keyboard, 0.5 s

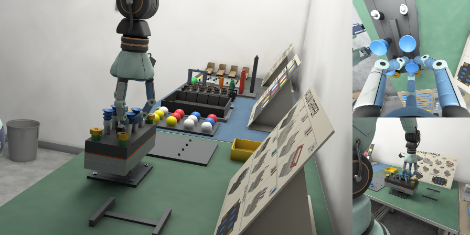R -81 244 938, 0 100 0, 62 0 -78, 16, tips 0 -14 145, 14 8 145, -15 9 146. Base. Camera 401, 3 24 97, 99 -10 0

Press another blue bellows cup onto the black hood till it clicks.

> d1 r5 s1 x13 thumb 0 -1 2 index 1 3 2 middle -1 1 1
